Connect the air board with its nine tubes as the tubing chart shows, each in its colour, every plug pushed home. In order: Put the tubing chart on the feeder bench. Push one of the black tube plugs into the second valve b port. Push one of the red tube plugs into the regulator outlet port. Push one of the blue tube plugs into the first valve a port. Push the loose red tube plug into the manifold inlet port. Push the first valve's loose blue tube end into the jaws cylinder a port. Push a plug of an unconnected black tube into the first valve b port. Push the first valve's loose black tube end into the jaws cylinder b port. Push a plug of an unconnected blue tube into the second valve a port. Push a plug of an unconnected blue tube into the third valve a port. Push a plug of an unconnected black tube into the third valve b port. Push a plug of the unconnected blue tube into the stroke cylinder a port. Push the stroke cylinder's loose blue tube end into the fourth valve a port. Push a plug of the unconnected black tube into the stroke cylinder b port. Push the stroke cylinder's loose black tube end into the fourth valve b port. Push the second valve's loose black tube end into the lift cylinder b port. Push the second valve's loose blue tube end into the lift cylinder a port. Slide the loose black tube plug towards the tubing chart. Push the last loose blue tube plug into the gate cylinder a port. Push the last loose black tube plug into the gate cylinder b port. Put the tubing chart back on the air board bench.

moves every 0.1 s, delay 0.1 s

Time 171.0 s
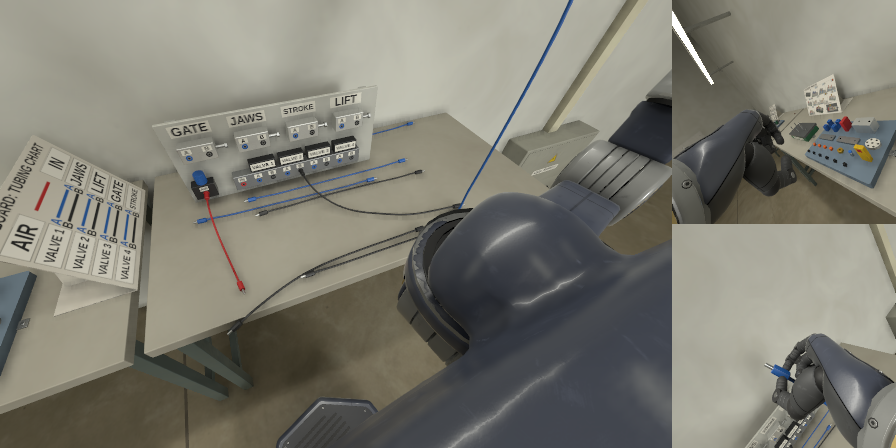C550 R588494384415518550551501586002t519534606i518557608m506545563r490543555l478542551e594558315 L350575242444582514580557481009t518470606i518436608m507457575r490460566l478461560e406612184 E458550

B546529501
B541526501
B535523500
B528518500
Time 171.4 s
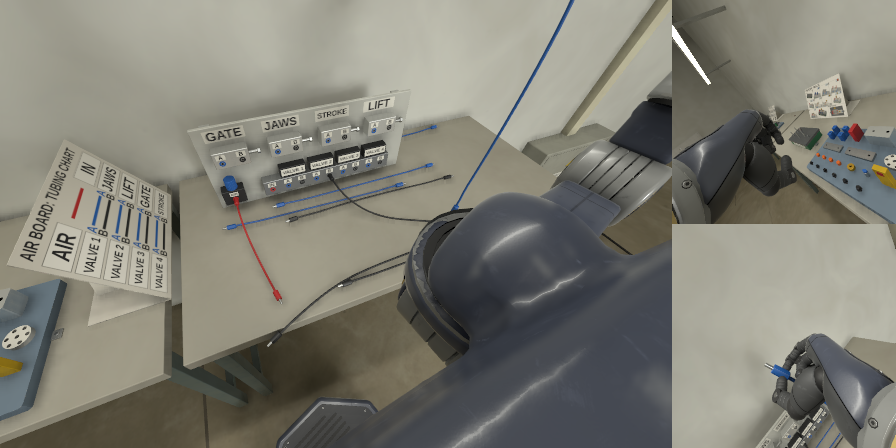C550 R588494384415518550551501586002t519534606i518557608m506545563r490543555l478542551e595558315 L350575242444582514580557481009t518470606i518436608m507457575r490460566l478461560e407612184 E458550

B520513501
B512508501
hold
hold
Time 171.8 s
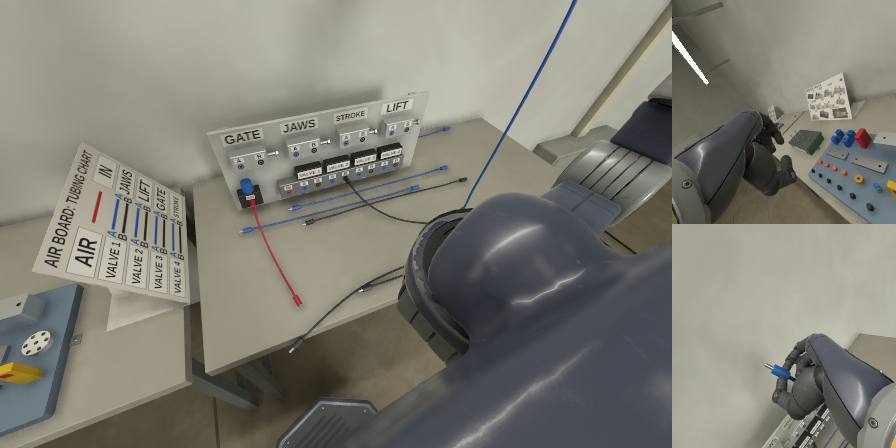C550 R589494383415518550551500586002t519534606i518557608m506545563r490543555l478542551e595558314 L351575242444582514580557481009t518470606i518436608m507457575r490460566l478461560e407612184 E458550

hold
hold
hold
hold
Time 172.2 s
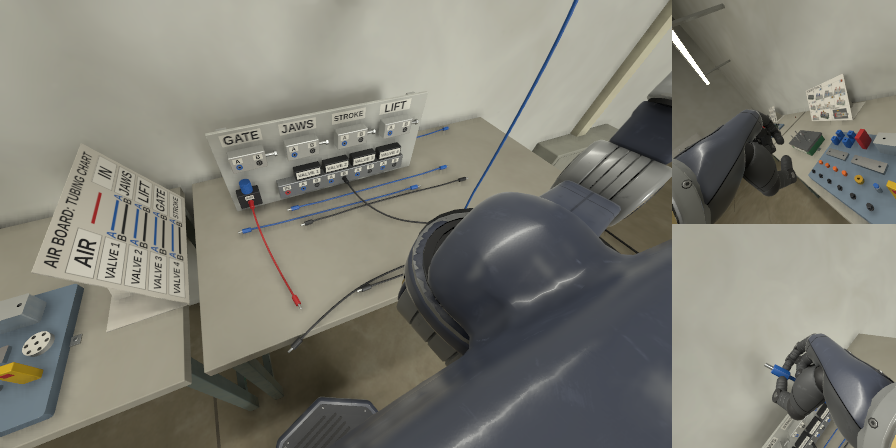C550 R588494384415517550551501586002t519534606i518557608m506545563r490543555l478542551e593558315 L350574242444582514579558481009t518470606i518436608m507457575r490460566l478461560e405612185 E458550

Rt499509496
hold
hold
hold
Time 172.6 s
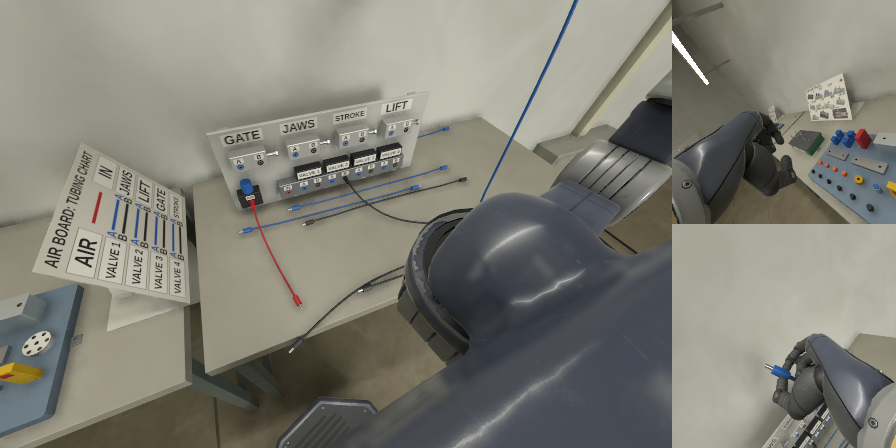C550 R588494384415518550551501586002t518534606i518557608m506545563r490543555l478542551e594558315 L350575242444582514580557481009t518470606i518436608m507457575r490460566l478461560e406612185 E458550

hold
hold
hold
hold
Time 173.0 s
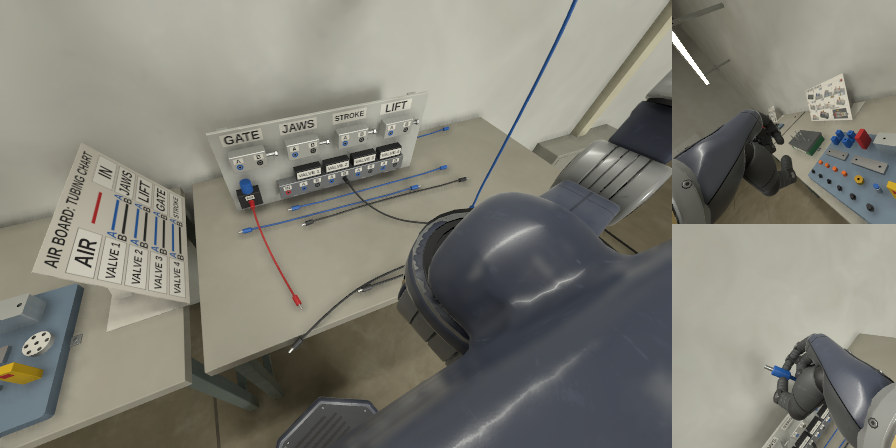C550 R588494384415518550551501586002t517534606i518557608m506545563r490543555l478542551e594558315 L350575242444582514580557481009t518470606i518436608m507457575r490460566l478461560e406612185 E458550

hold
hold
hold
hold
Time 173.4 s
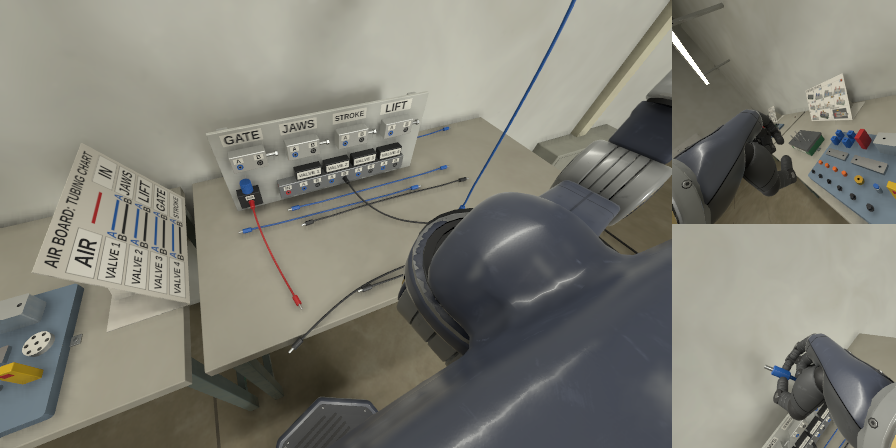C550 R588494384415517550551501586002t517534606i519557608m506545563r490543555l478542551e594558315 L350575242444582514580557481009t518470606i518436608m507457575r490460566l478461560e406612185 E458550

hold
hold
hold
hold
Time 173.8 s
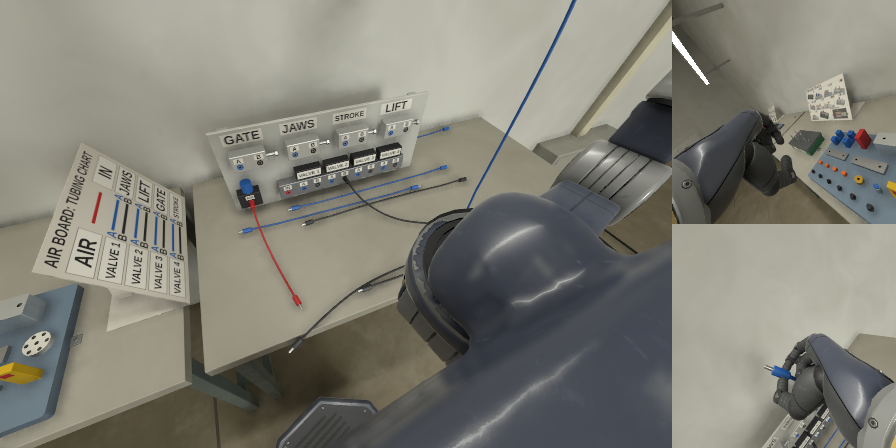C550 R588494384415518550551501586002t517534606i519557608m506545563r490543555l478542551e594558315 L350575242444582514580557481009t518470606i518436608m507457575r490460566l478461560e406612185 E458550

hold
Rt502509496i502490494
hold
hold
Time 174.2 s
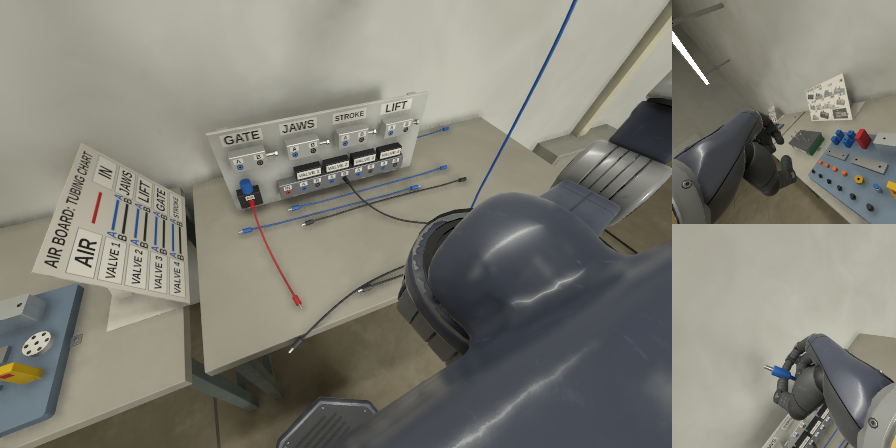C550 R588494384415517550551501586002t517534606i518557608m506545563r490543555l478542551e594558315 L350575242444582514580557481009t518470606i518436608m507457575r490460566l478461560e406612185 E458550

hold
hold
hold
hold
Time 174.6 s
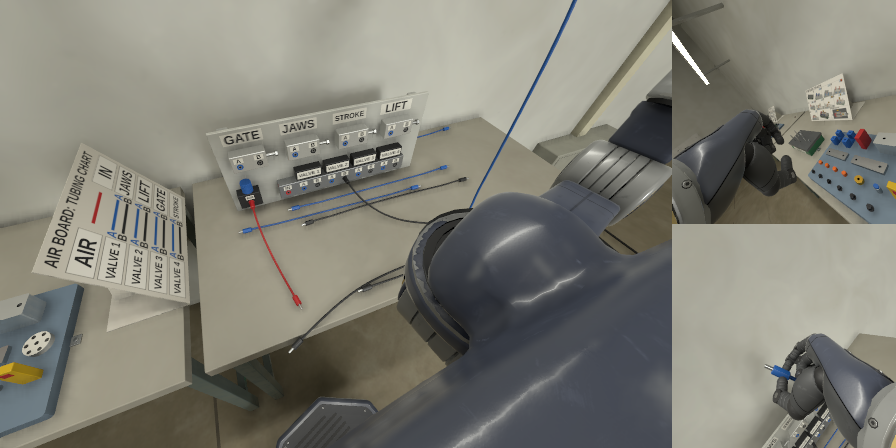C550 R588494384415518550551501586003t518534606i518557608m506545563r490543555l478542551e594558315 L350575242444582514580557481009t518470606i518436608m507457575r490460566l478461560e406612185 E458550

hold
hold
hold
hold
hold
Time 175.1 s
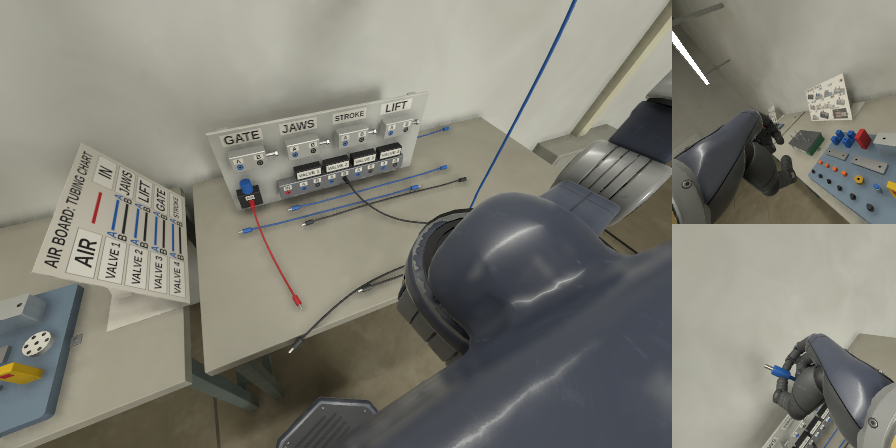C550 R588494384415518550551501586003t518534606i518557608m506545563r490543555l478542551e594558315 L350575242444582514580557481009t518470606i518436608m507457575r490460566l478461560e406612185 E458550

hold
hold
hold
hold
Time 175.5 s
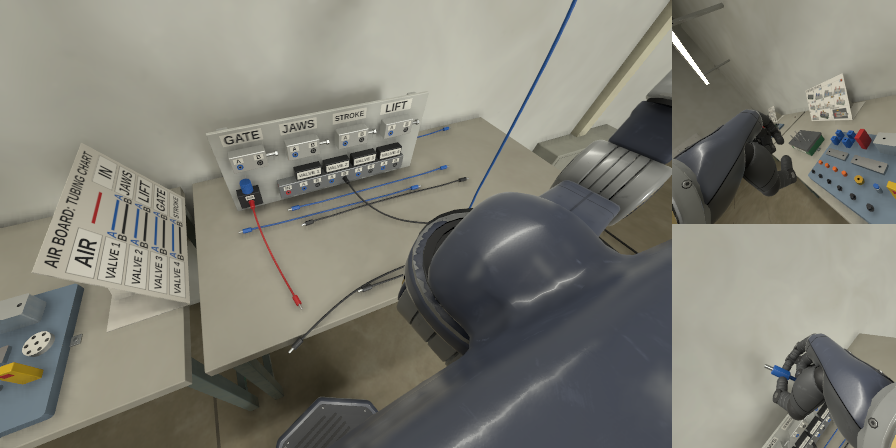C550 R588494384415517550551501586003t518534606i518557608m506545563r490543555l478542551e594558315 L350575242444582514580557481009t518470606i518436608m507457575r490460566l478461560e406612185 E458550

hold
hold
hold
hold
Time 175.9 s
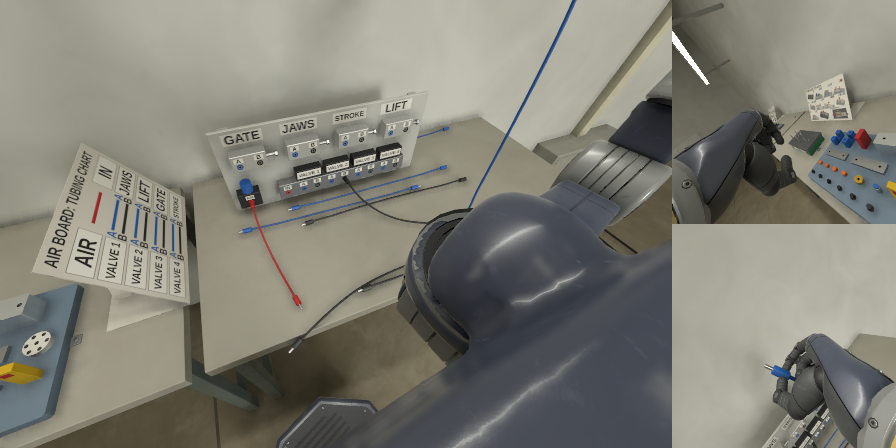C550 R588494384415518550551501586003t518534606i518557608m506545563r490543555l478542551e594558315 L350575242444582514580557481009t518470606i518436608m507457575r490460566l478461560e406612185 E458550

hold
hold
hold
hold
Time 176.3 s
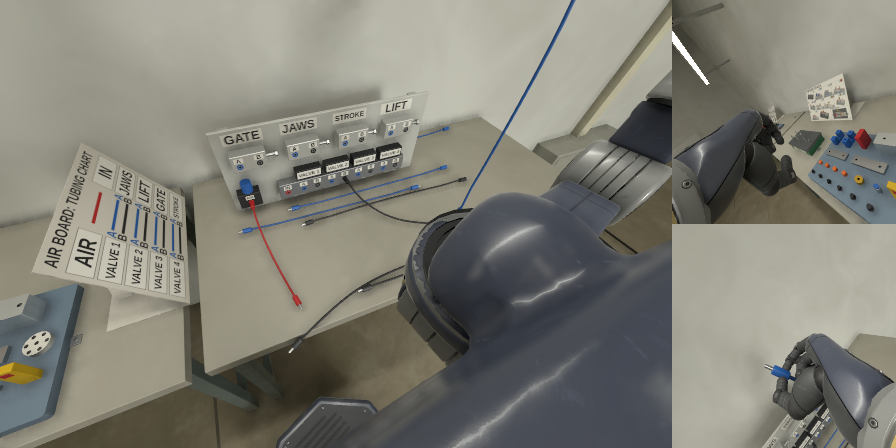C550 R588494384415517550551501586003t518534606i518557608m506545563r490543555l478542551e594558315 L350575242444582514580557481009t518470606i518436608m507457575r490460566l478461560e406612185 E458550

hold
hold
R500499500
R501501513500498500500
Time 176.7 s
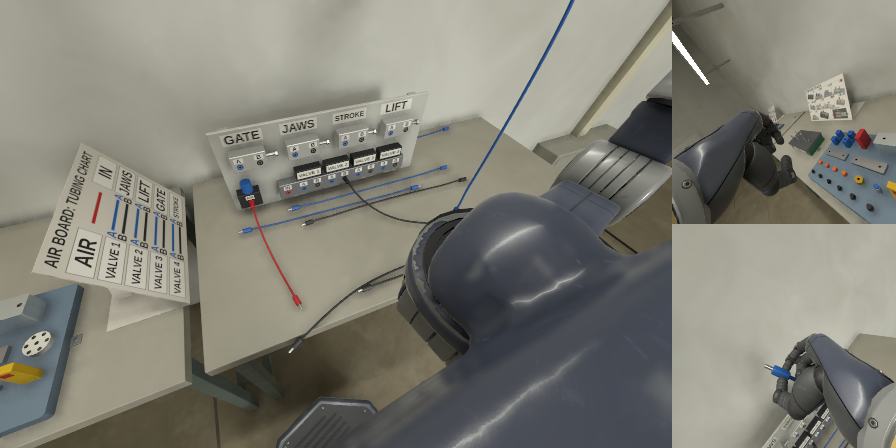C550 R588494384415517550551501586003t518534606i518557608m506545563r490543555l478542551e594558315 L350575242444582514580557481009t518470606i518436608m507457575r490460566l478461560e406612185 E458550

R502504527500496500500
R499509537500494500500
R492514538500494500500t501510495i502489493
R478522519500497498500
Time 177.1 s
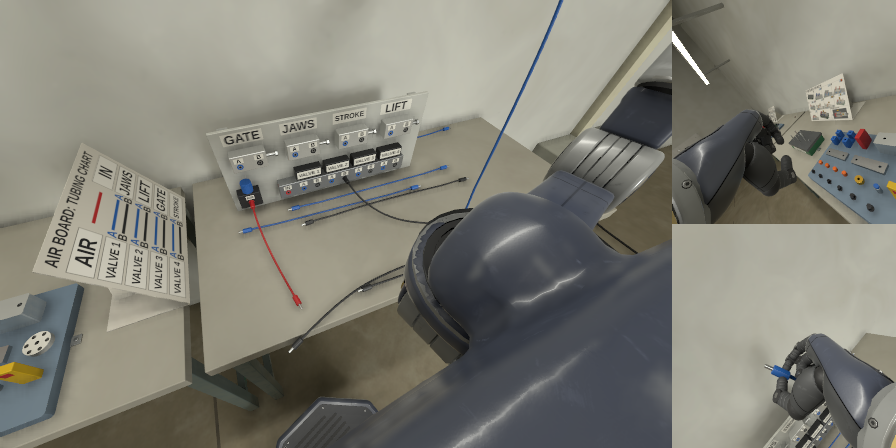C550 R588497395412518545546501589003t518534606i518557608m506545563r490543555l478542551e591554319 L350575242444582514580558481009t518470606i518436608m507457575r490460566l478461560e406612185 E458550

R465529497499499496500t502513493i503487492
R460529482498501496500t502512494i503488493e496544499
R460527476498502496500t502513494e497540495
R461528474498501495500t502515493i503486491e496536493
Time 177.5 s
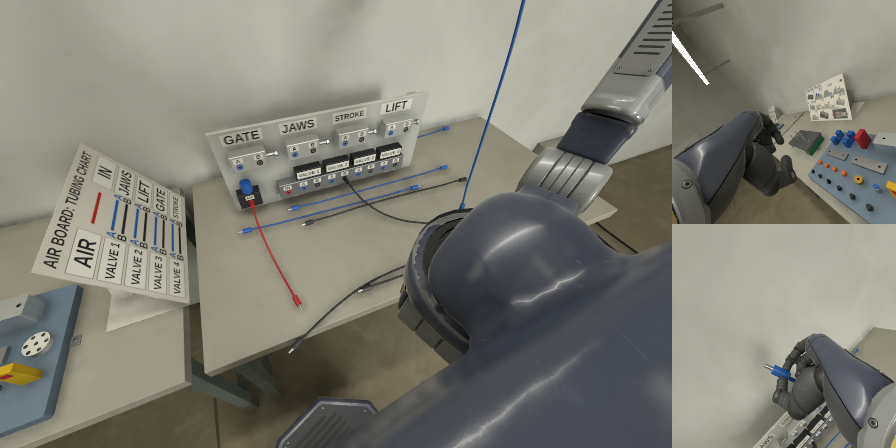C550 R577507398412522542543500590002t518534606i518557607m506545563r490543555l478542551e587567322 L350575242444582514580557481009t518470606i518436608m507457575r490460566l478461560e406612184 E458550

R462530475497501495500t502517491i504484489
R463532478497502495500t502519489i504482488
R462533481497502494500t503521487i505480486
R463535485496502494500
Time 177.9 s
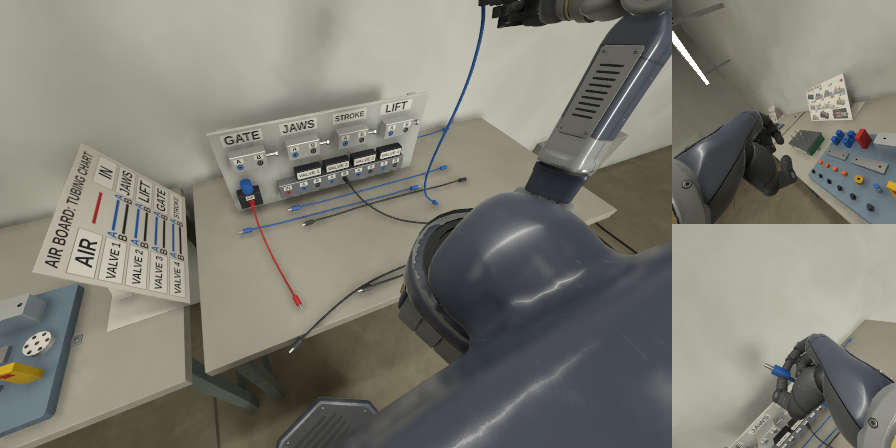C550 R558523388416530545547500588002t519534606i519557607m506545563r490543555l478542551e584583319 L350575242444582514580557481009t518470606i518436608m507457575r490460566l478461560e406612185 E458550

R464537488495502493500e492524493
R466539492495502493500t502519489i504482488e491522493
R468540496495502493500i504482487e488521495
R469541499495502492500i504482488e487520495
